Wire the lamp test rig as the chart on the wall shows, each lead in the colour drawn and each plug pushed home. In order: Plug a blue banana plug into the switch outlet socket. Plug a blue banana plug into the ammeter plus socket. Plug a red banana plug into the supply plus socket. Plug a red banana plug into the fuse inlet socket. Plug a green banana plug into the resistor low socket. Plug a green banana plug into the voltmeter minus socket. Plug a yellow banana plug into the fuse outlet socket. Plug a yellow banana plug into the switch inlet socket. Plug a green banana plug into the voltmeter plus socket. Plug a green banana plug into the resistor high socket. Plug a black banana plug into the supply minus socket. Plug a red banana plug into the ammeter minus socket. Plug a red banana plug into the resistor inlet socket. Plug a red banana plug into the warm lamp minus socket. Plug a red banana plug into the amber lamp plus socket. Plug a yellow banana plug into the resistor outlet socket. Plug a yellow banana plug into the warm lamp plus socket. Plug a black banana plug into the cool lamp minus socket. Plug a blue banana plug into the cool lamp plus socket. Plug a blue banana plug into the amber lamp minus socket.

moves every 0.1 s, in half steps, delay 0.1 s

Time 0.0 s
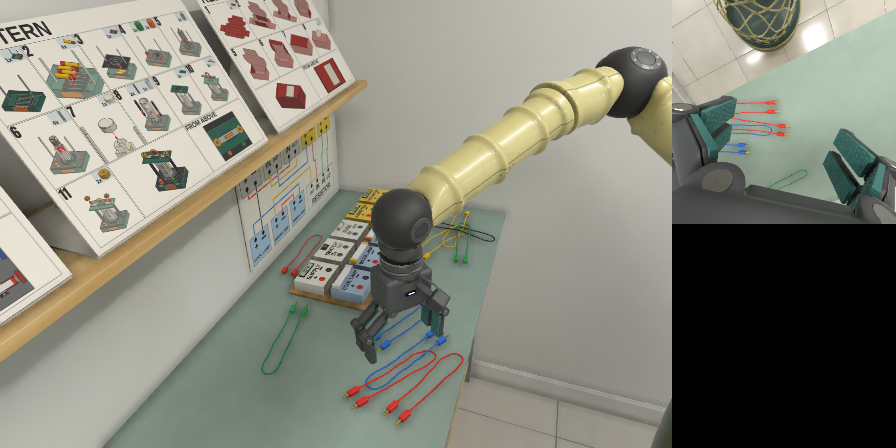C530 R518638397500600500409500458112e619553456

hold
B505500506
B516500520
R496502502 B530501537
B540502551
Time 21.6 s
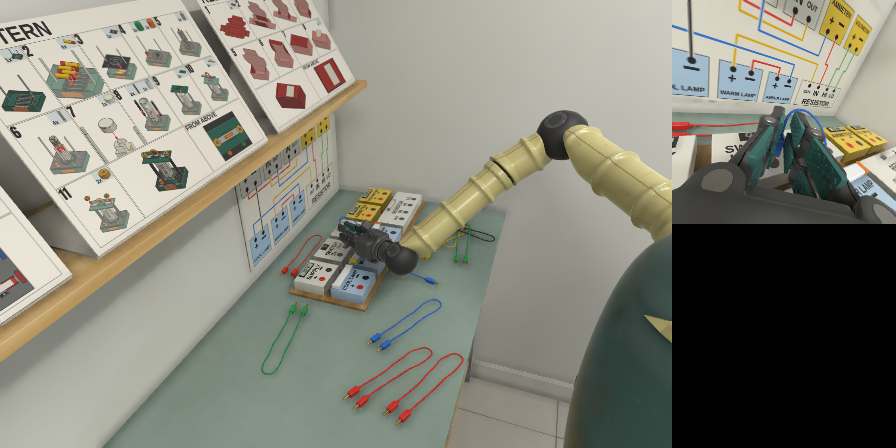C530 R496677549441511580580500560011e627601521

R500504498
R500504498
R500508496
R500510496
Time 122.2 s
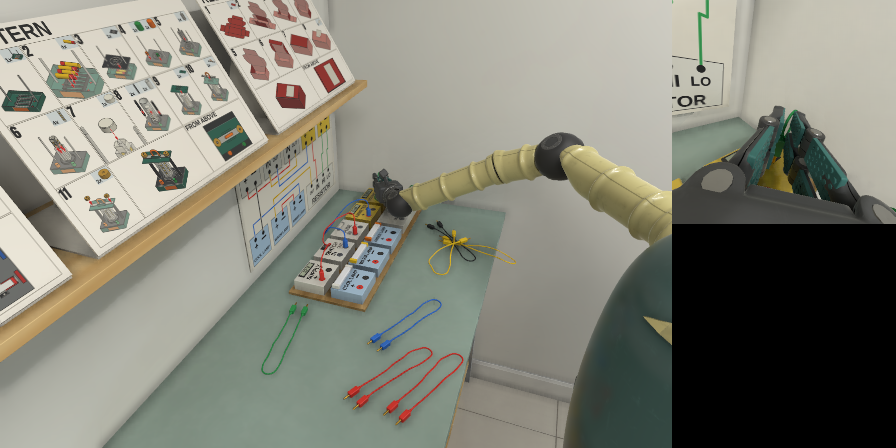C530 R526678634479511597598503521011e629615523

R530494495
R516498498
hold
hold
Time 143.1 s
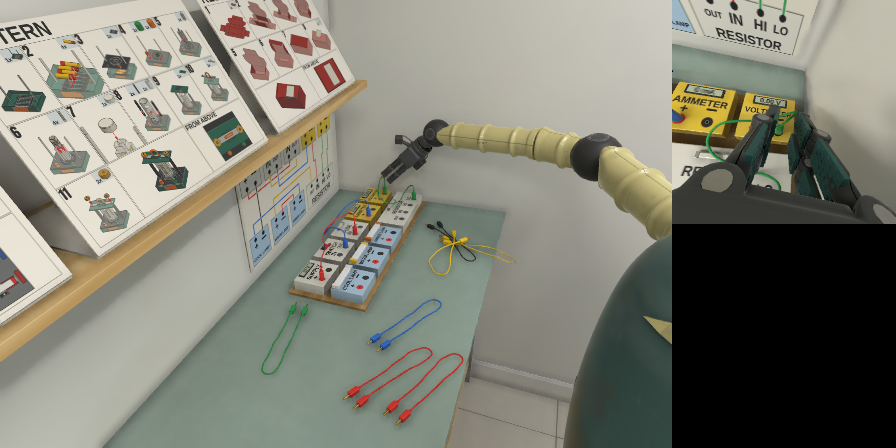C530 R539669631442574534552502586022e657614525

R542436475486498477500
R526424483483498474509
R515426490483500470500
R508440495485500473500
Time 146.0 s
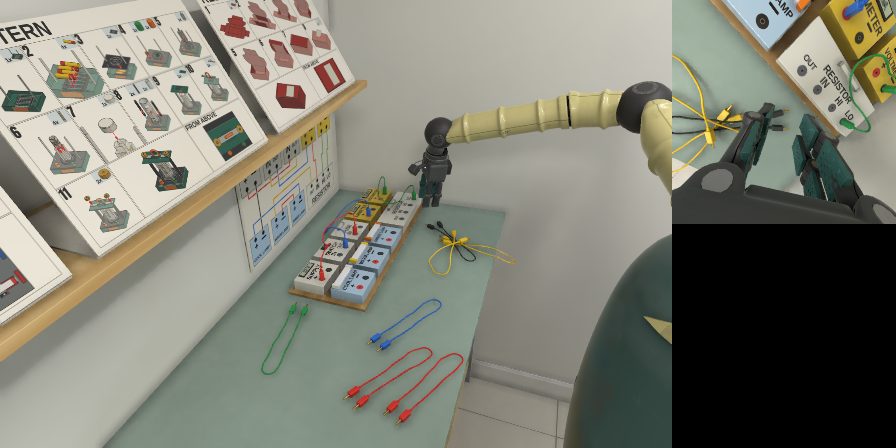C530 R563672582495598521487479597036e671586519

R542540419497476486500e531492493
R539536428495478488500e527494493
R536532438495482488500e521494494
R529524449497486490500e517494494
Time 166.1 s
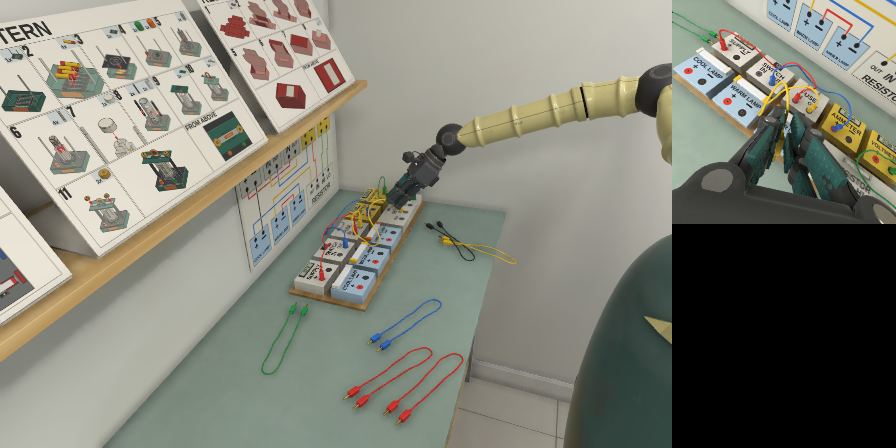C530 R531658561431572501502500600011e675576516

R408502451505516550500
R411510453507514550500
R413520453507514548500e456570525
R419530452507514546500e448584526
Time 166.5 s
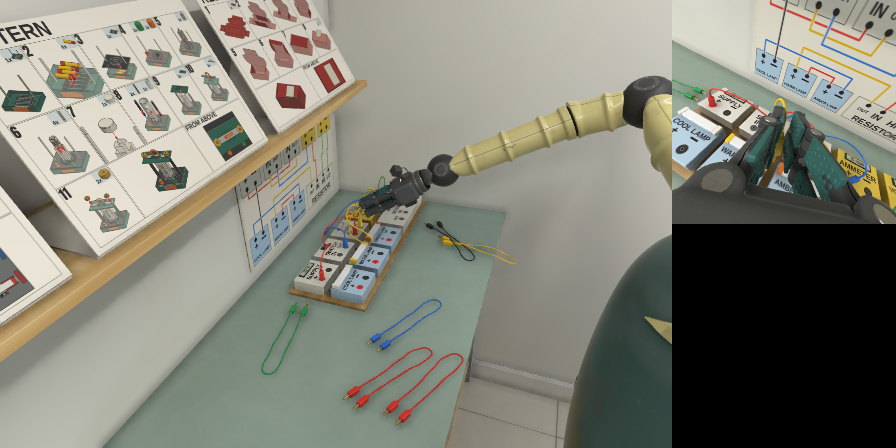C530 R508659549409539513514500599011e666588521

R433542459508512539500e448586522
R450552465507508531500
R469556475504506520500
R487554487501504512500
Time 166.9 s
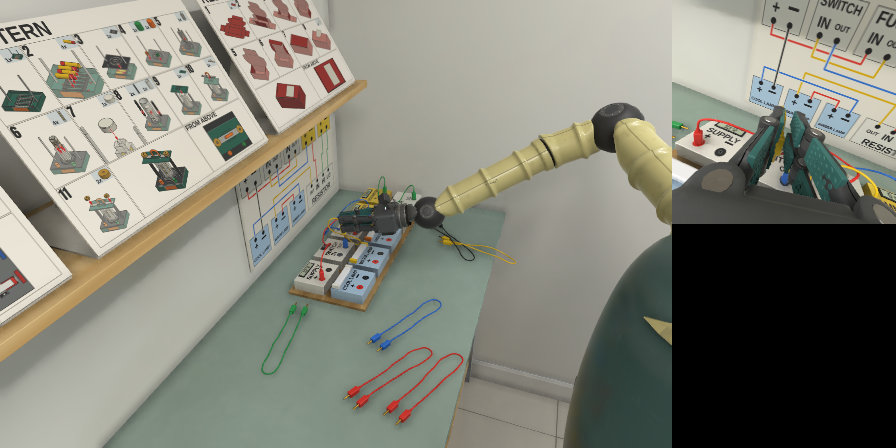C530 R496666542404516521522500598011e657601524

R495544494
R498530498
R500514498
hold
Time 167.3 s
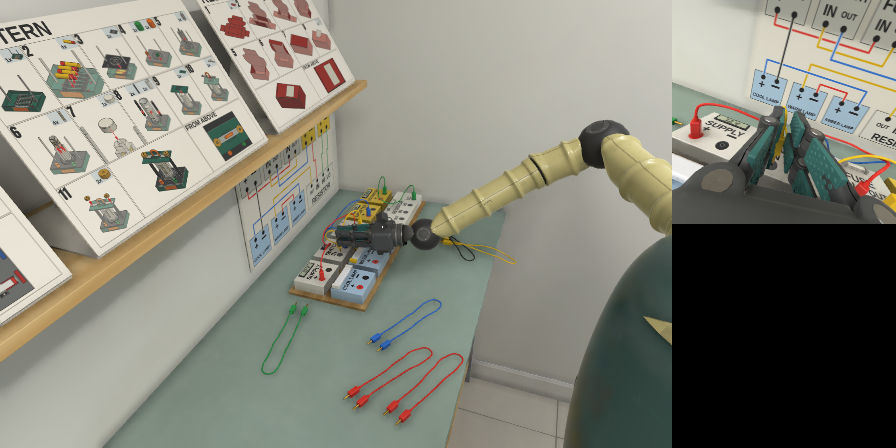C530 R494676541403511523523501597011e654610525

R500500498
hold
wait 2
R498500500
R496502502
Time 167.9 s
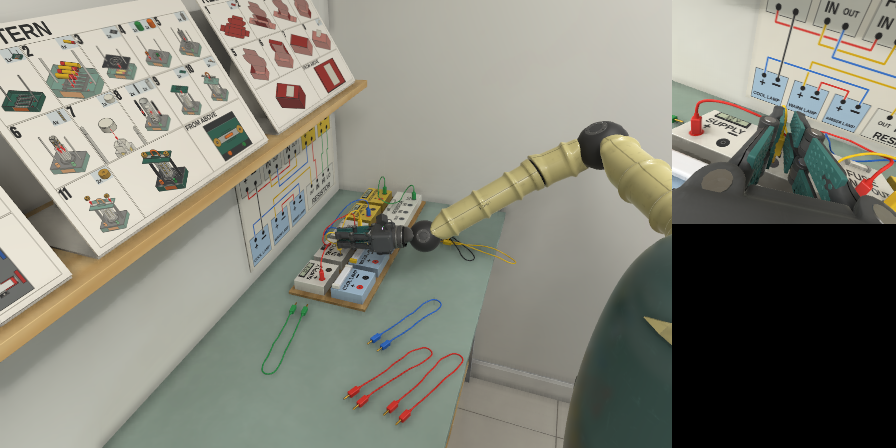C530 R494676540403511523523500597011e654610525

hold
R500504500
R500504500
R498504500
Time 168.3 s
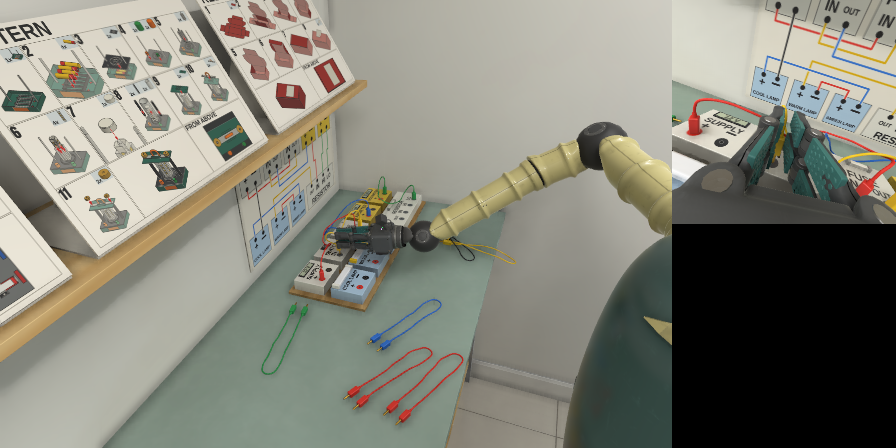C530 R493677541403511523523500597011e653610525

hold
R500504498
R500506498
R500508498
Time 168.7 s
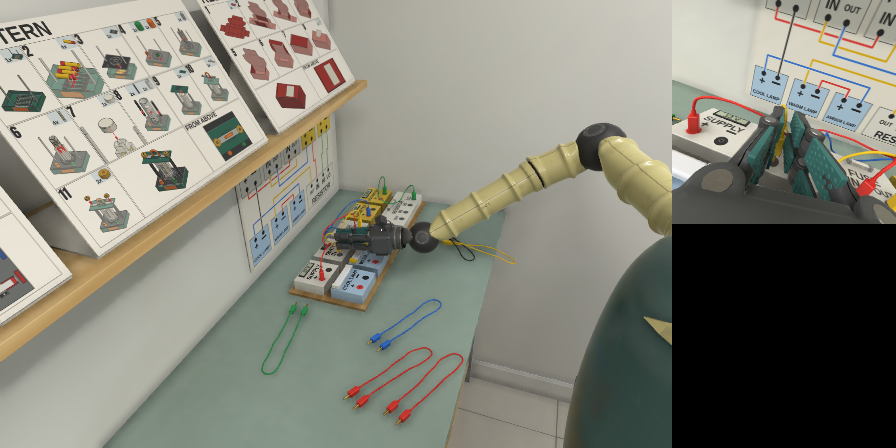C530 R493678541403511523523500597011e653611525

R500510500
R502512500e506516501
R502516500e502516500
R500518500
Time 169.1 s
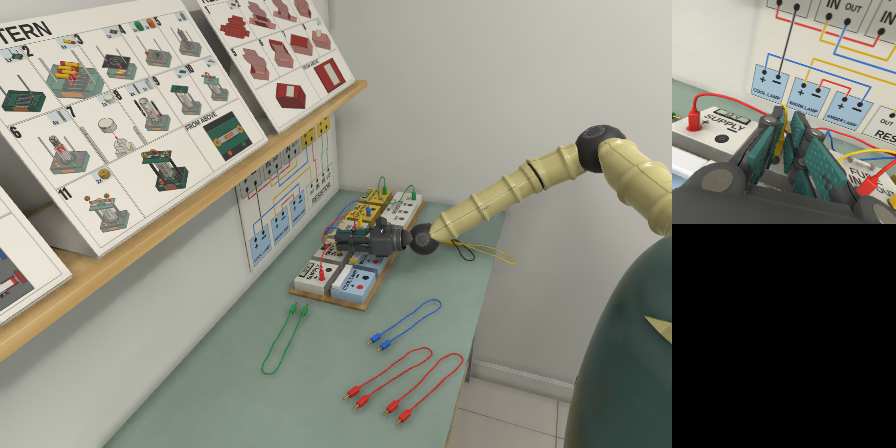C530 R493679541403511523523500597011e653613525

R498500500500500500500
hold
R500500500500500498500
hold
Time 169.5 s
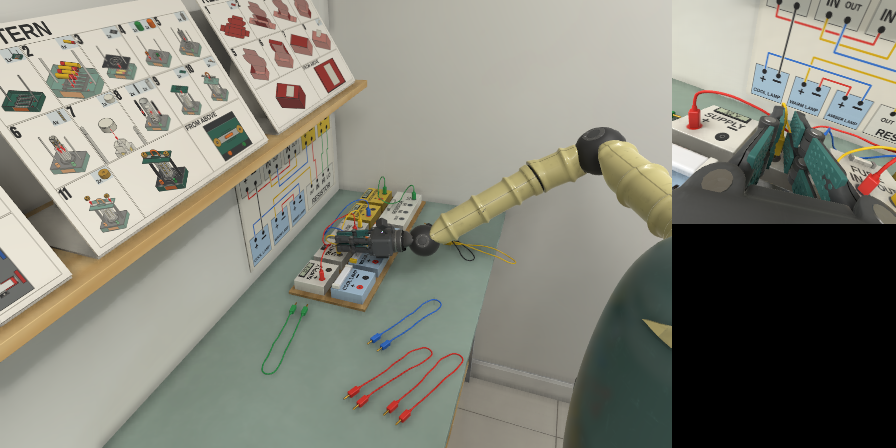C530 R493680541403511523523501597011e653613525

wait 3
R500500500500500498500
hold
R500502498
R500504498
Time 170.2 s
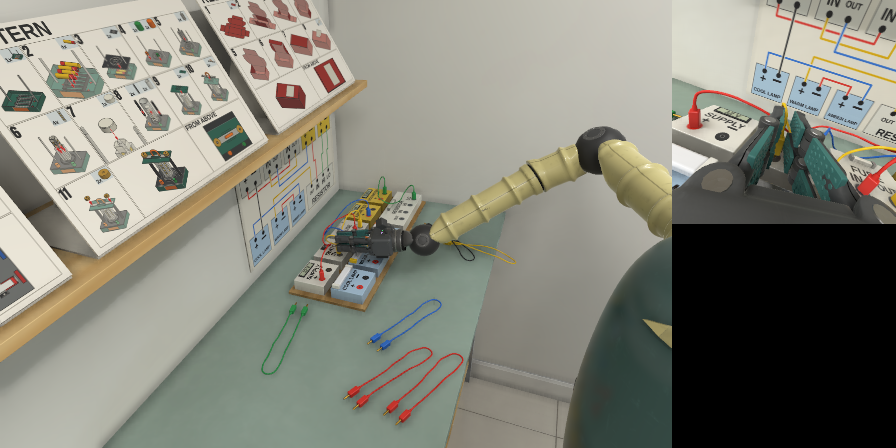C530 R493680541403511523523501597011e653613525

R500508498
R500510498
R500512500
R500516498
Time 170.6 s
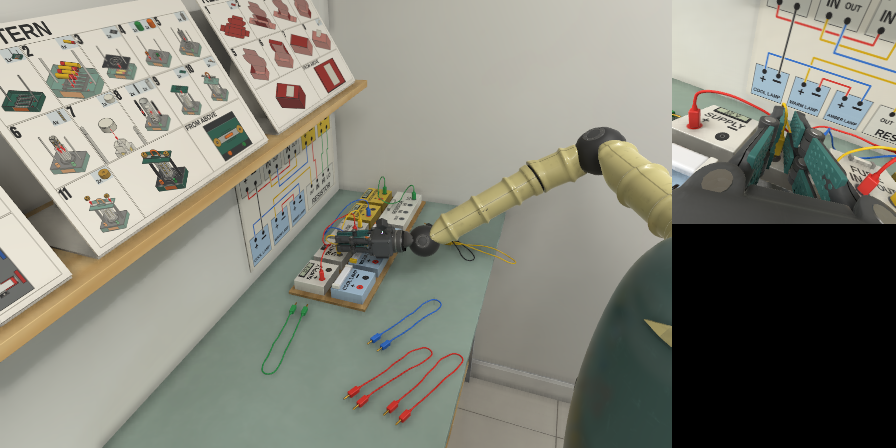C530 R493680541403510523524500597011e653614525

R500518498
R498520500
R498522500
R498526500
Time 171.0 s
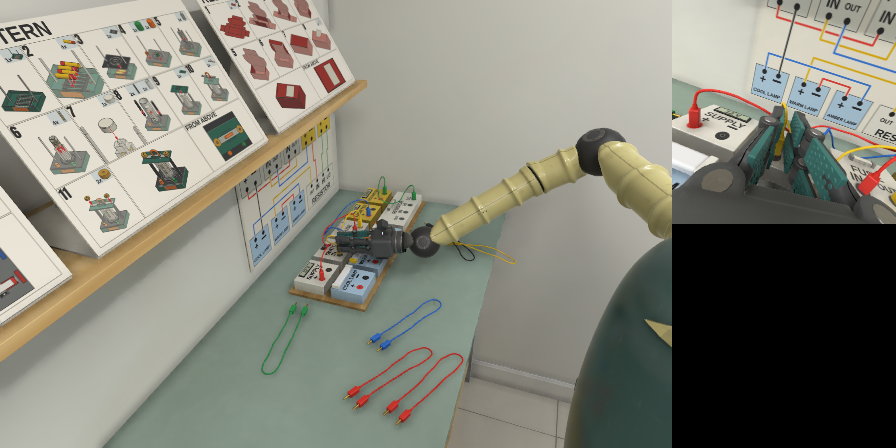C530 R493680541403509523523500597011e653614525

R498528500
R498524500
R496502500500500498500
hold
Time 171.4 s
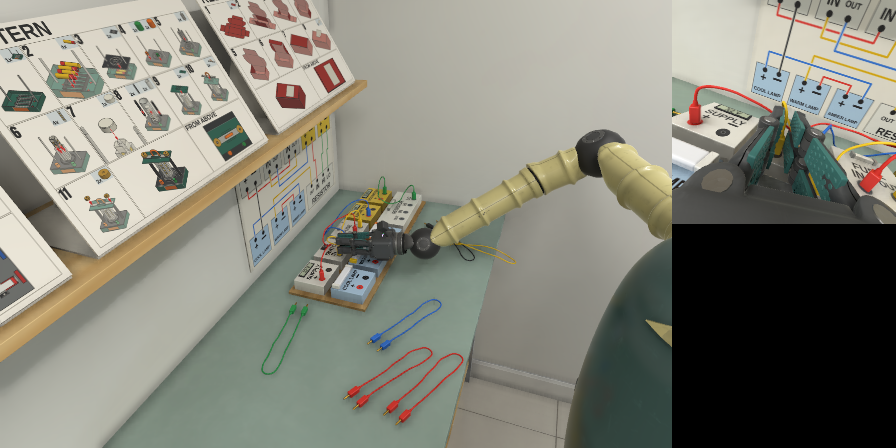C530 R494681541403509523523500597011e653615525

hold
hold
R496502500500500498500
hold
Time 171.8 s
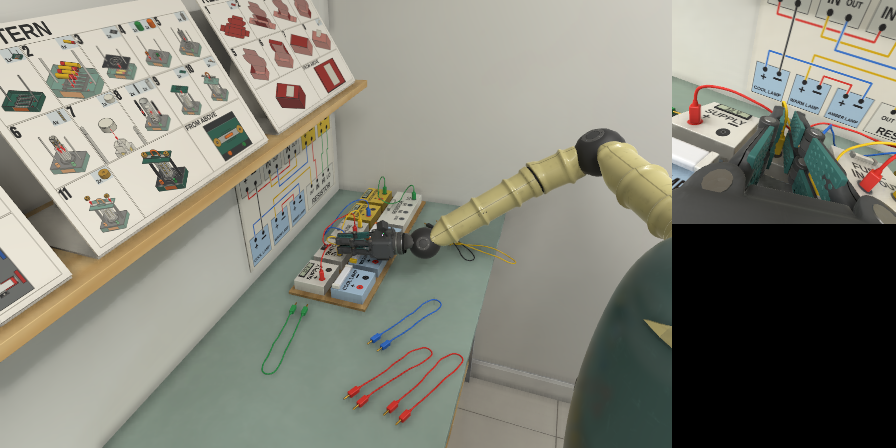C530 R494681541403510523523500597011e653614525

R500500500500500500500
hold
hold
hold
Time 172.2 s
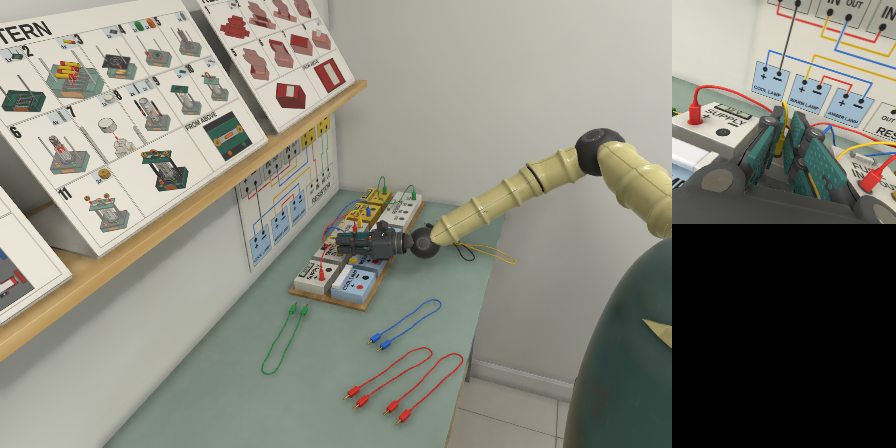C530 R494681541403510523523500597011e653614525

R498500498500500500514
R498500498500500500511
R498500500
hold
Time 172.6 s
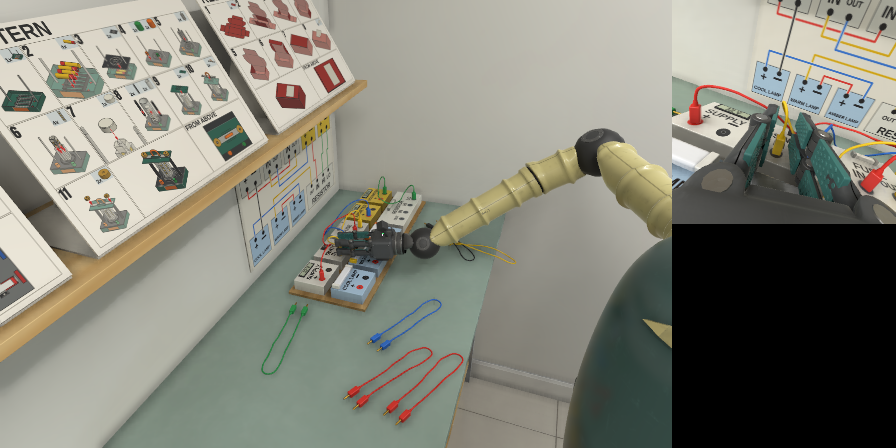C530 R493681541403510523523500597022e653614525

hold
R504498498500500498500
R510496497
R523490494
